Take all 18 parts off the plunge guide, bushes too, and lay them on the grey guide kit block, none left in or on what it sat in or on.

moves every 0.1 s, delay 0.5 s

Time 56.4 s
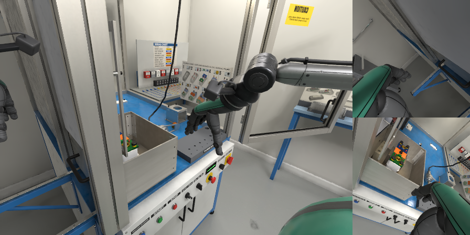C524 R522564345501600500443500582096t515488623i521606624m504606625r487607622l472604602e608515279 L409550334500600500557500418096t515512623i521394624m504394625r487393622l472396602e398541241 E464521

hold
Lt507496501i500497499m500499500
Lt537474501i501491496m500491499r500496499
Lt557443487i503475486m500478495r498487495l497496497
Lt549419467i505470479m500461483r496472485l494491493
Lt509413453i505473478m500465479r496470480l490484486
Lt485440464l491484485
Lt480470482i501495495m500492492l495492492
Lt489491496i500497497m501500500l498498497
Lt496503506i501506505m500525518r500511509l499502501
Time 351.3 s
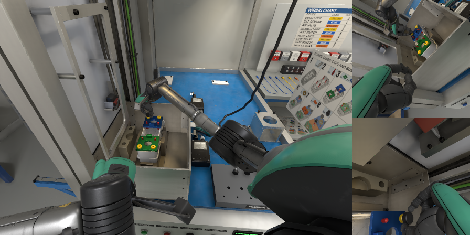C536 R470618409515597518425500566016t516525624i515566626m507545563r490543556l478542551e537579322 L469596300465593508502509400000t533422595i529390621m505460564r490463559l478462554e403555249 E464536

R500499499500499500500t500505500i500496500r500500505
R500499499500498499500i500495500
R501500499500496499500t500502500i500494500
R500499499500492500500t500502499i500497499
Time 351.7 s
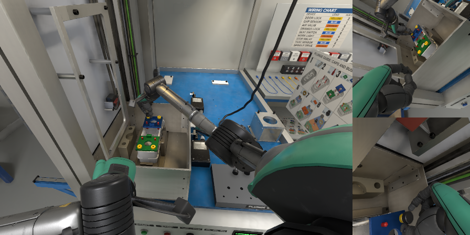C536 R470619409515597516428500570015t515526624i515568625m507544568r490540561l479539556e536579322 L469596300465593508502509400000t533422595i529390621m505460564r490463559l478462554e403555249 E464536

R501500499500483500500t500508498i501491497m500500498r500500498l501500499
R501500499500474500500t501514496i502486495m500500497r500500497l501501497
R501499499500465500500t501515496i503485495
R502499499500460501500t501516495m500500497r500500497l501500497
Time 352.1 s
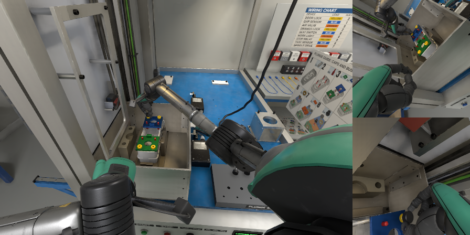C536 R470618409516597517426501567010t515529625i515564626m506543574r490540566l478539559e536579322 L469596300465593508502509400000t533422595i529390621m505460564r490463559l478462554e403555249 E464536

R501499500500465501500m500500497r500500497l500500498
R500499500500474501500i502485495m500500497l500500498
R499499499500486500500t500515496m500500497r500500497l500501498
R499499499500495500500
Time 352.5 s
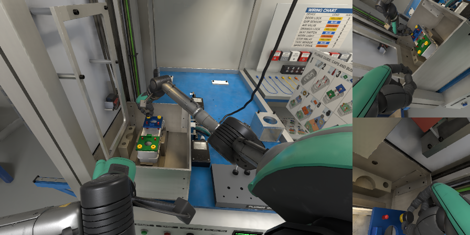C536 R471619408509597521407501536008t516530624i515562625m506544572r490540563l479540557e537576324 L469596300465593508502509400000t533422595i529390621m505460564r490463559l478462554e403555249 E464536

Rm500500497r500501497l500501498
hold
Rm500500497l500501498
R499498500r500501499
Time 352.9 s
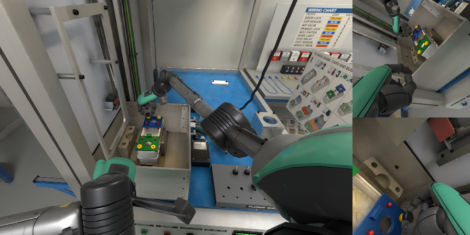C536 R471619408500597523400500498008t516530624i516562625m506544568r490540560l479540554e531568327 L469596300465593508502509400000t533422595i529390621m505460564r490463559l478462554e403555249 E464536

hold
R499496500m500501498r500501499
R500495500
hold
hold
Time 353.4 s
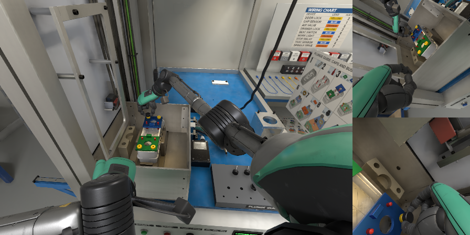C536 R471619408500597523400500497008t516530624i516562625m506544565r490541557l478542552e530568327 L469596300465593508502509400000t533422595i529390621m505460564r490463559l478462554e403555249 E464536

hold
R499498499t500508498i501493498
R499500499t499500500i500499500
R500501500t500499500i500501500
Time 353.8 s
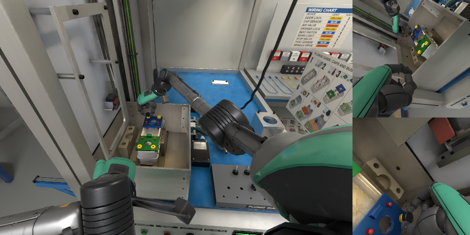C536 R471618408500597523400500497008t516530624i516562625m506545562r490542556l478542551e531568327 L469596300465593508502509400000t533422595i529390621m505460564r490463559l478462554e403555249 E464536

R500502500t500499500i500502500
R500501499500502500500t500499500i500502500
R500501499500505500500t500498500i500503500
R500501500500514499500
R500500501500525499500
R500500500500535500500m500499505r500499504l501498502
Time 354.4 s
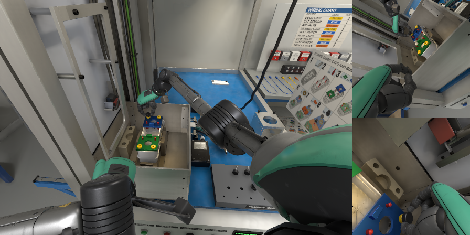C536 R471618409499597523400500497012t516527625i516563625m506545562r490542556l478542551e530567327 L469596300465593508502509400000t533422595i529390621m505460564r490463559l478462554e403555249 E464536

R499500500500541501500i499501500m500499506l501497503
R498500500500538501500t499500500m500500506r500499507l500499504
R498499500500530500500m500500502l500499504
R499500500500517500500m500500502r500499504
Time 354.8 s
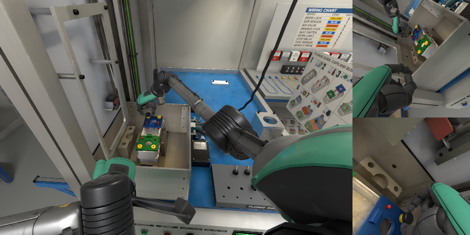C536 R471618409505597522402501518015t516526625i516566625m506545562r490542556l478542551e535573325 L469596300465593508502509400000t533422595i529390621m505460564r490463559l478462554e403555249 E464536

Rm500500502r500500502l501499503
Rr500500502
Rm500500502
R500499500m500500502l500500501
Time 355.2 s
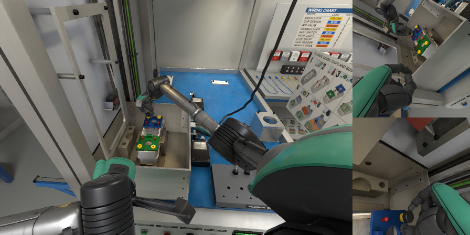C536 R471618409515597517425500566015t515525625i515567625m506544569r490541563l478539555e537579323 L469596300465593508502509400000t533422595i529390621m505460564r490463559l478462554e403555249 E464536

Rm500500502
Rt500507499i500495500m500500503l500501501
R500500500500499500500
R500500501500497500500t500506500i500495500
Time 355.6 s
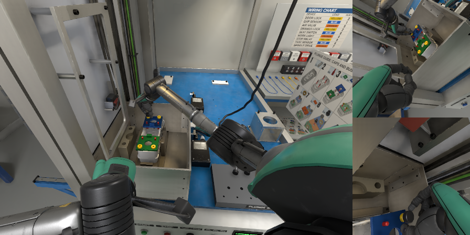C536 R470618409516597516428500570015t515525625i515567625m506543571r490540566l479538558e536579322 L469596300465593508502509400000t533422595i529390621m505460564r490463559l478462554e403555249 E464536

R501500501500495500500t500501500i500498500
R501500500500488500500t501507498i501493498m500500499r500500499l500500499
R501500500500478500500t501513496i502487496m500500497r500500497l500500497
R501500500500469500500t500515495i502484495
R502500499500462500500m500500497r500500497l501500497
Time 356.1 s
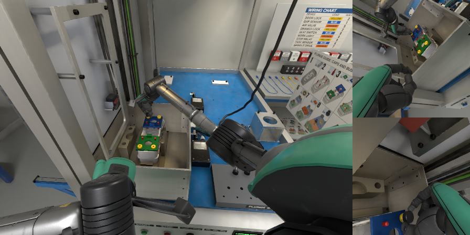C536 R470618409516597516427500569009t515530624i515565626m506543574r490540566l479539559e536579323 L469596300465593508502509400000t533422595i529390621m505460564r490463559l478462554e403555249 E464536

R501500499500462500500t501516495i503485495m500500497r500500497l501501498
R500499500500469500500t501516495m500500497l501501498
R500499500500480501500m500500497r499500497l500500498
R500499500500491501500
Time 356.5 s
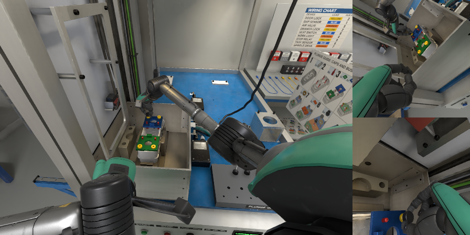C536 R470619409511597520413500549008t516531624i515563625m506543572r491540564l479539557e537577324 L469596300465593508502509400000t533422595i529390621m505460564r490463559l478462554e403555249 E464536

Rm500500497r500501497l500500498
hold
Ri501485495m500500497r500501498l500501498
hold
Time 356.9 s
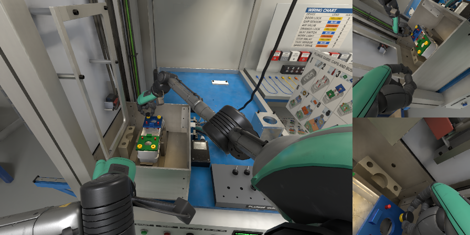C536 R471618409501597523400501501007t515531624i516562625m507544568r491540561l479540555e531568327 L469596300465593508502509400000t533422595i529390621m505460564r490463559l478462554e403555249 E464536

R499499500
R499497500m500501499r500501499l500501499
R499496500
R499497500
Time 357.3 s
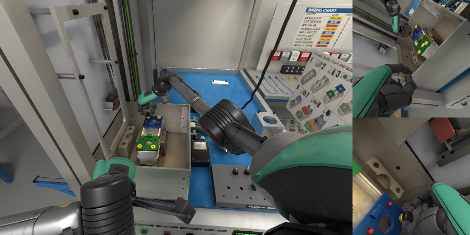C536 R471618409499597523400500497007t515531624i517562625m507544565r490541558l479540552e530567327 L469596300465593508502509400000t533422595i529390621m505460564r490463559l478462554e403555249 E464536

R500498500r499501499
hold
hold
hold
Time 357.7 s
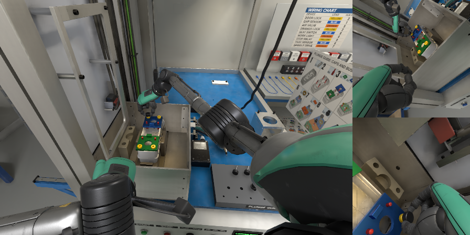C536 R470618409499597523400500497008t515531624i515562625m507544563r490542556l478542551e530567327 L469596300465593508502509400000t533422595i529390621m505460564r490463559l478462554e403555249 E464536

hold
R500492500t501514496i502486496
R501484499t501512497i502489497
R502480498t501510497i502490497
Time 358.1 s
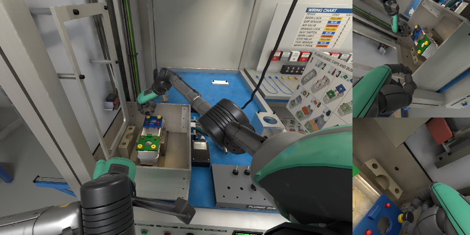C536 R470617409499597523400500497008t515531624i515562625m507545563r490543556l478542551e531567327 L469596300465593508502509400000t533422595i529390621m505460564r490463559l478462554e403555249 E464536

R504480496499500500500t501509498i502491498
R513482490496502501500t501508498i501492498
R522485483494504502500i500493498e534515498
R531486476492505502500t500507499r500500501l500500501
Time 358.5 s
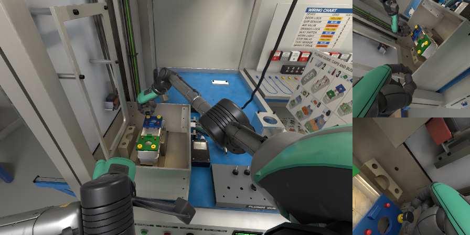C536 R470615409499597523400500497008t515531624i515563625m507545563r490543556l478542551e532567327 L469596300465593508502509400000t533422595i529390621m505460564r490463559l478462554e403555249 E464536

R537486470491506503500m500500501
R541485468490507503500i501493498r500500502l501499501
R541486467489506503500t501507498i501494498m500500502l501499501
R541487467489506503500
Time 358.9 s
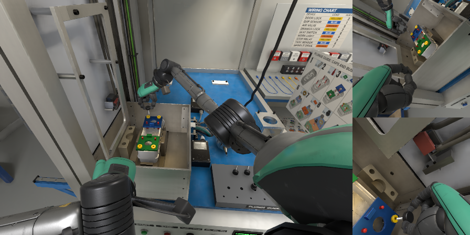C536 R474607405499598520400499499009t515530624i516563626m507545563r490543556l478542551e541570327 L469596300465593508502509400000t533422595i529390621m505460564r490463559l478462554e403555249 E464536

R541490467489507503500
R542494467489507504500t501506498l500500501
R543497467490507504500m500500501
R544498468491507504500
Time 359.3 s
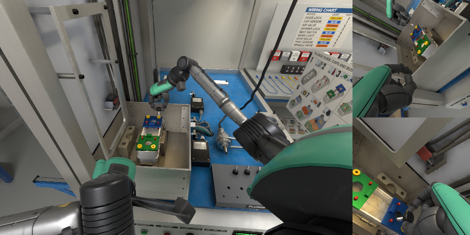C536 R490600392496600508401495509009t514530625i515563626m507545564r490542557l478541552e561577321 L469595300465593508502509400000t533422595i529390621m505460564r490463559l478462554e403555249 E464536

R545500469494507503500r500499501
R546501472502506499500
R546503475510505494500
R544511480514505492500
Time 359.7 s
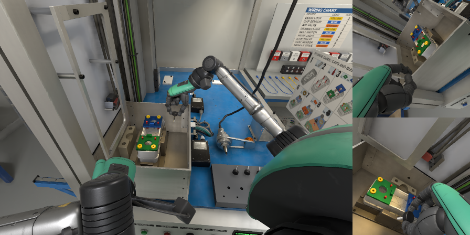C536 R507597377490599495402491520009t515530624i515564625m507545565r490542558l478541553e581579310 L469595300465593508502509400000t533422595i529390621m505460564r490463559l478462554e403555249 E464536

R540522485515506491500
R533533491514507490500
R526542495514507490500
R522547497514506490500
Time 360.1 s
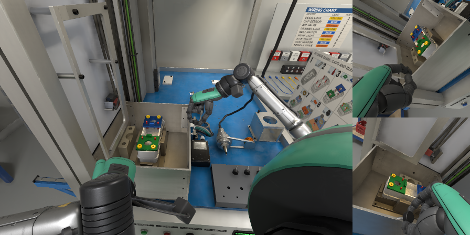C536 R526596364488599495405490530009t515530624i515564625m507544566r490542559l478541553e595583292 L469595300465593508502509400000t533422595i529390621m505460564r490463559l478462554e403555249 E464536

R520549497514506490500
R519548497514506491500
R517546498514506491500
R514539498512505493500
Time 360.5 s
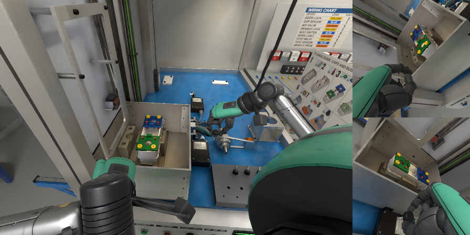C536 R542607359501598518407495537009t515530624i515564625m507544566r490542559l478541553e596591271 L469595300465593508502509400000t533422595i529390621m505460564r490463559l478462554e403555249 E464536

R510533498509504495500
R506528498
R501523497
R497517494500500499500
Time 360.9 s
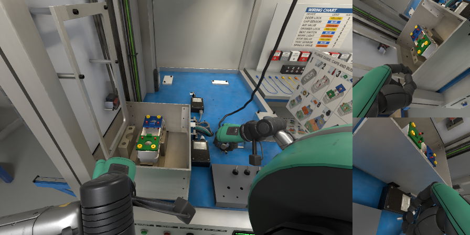C536 R551628358517591537410499544009t515530624i515564625m507544566r490542559l478541553e593596253 L469595300465593508502509400000t533422595i529390621m505460564r490463559l478462554e403555249 E464536

R496512492
R495510491
R496510491e493503490
R497511492
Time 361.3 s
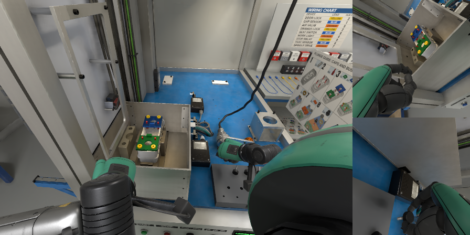C536 R555641358525586545413500548009t515530624i515564625m507544566r490542559l478541553e589598247 L469595300465593508502509400000t533422595i529390621m505460564r490463559l478462554e403555249 E464536

R497511495
R499507497
R500502499
hold
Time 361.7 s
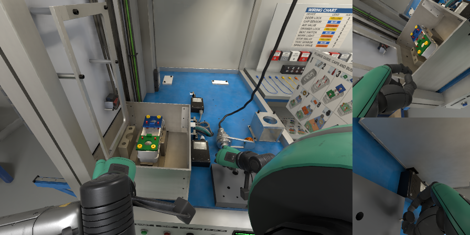C536 R553646354526586545412501548009t515530624i515563625m507544566r490542559l478541553e587599243 L469595300465593508502509400000t533422595i529390621m505460564r490463559l478462554e403555249 E464536

hold
R500500500499500501500t500503499i500497499
R500500501t501500500i500499500
R500499501498500501500t500499500i500501500
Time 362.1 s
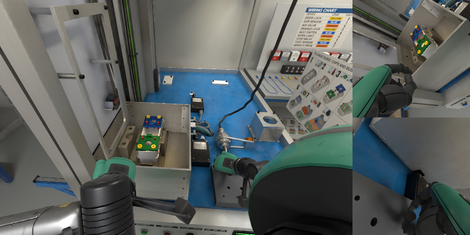C536 R552650352526586545412501548008t515531624i515563625m507544566r490542559l478541553e586599241 L469595300465593508502509400000t533422595i529390621m505460564r490463559l478462554e403555249 E464536

R500499501498500501500t500498500i500502500
R500499500497500502500t500498500i500502500
R500499500496500502500t500498500i500502500
R501498501496500502500i500502500
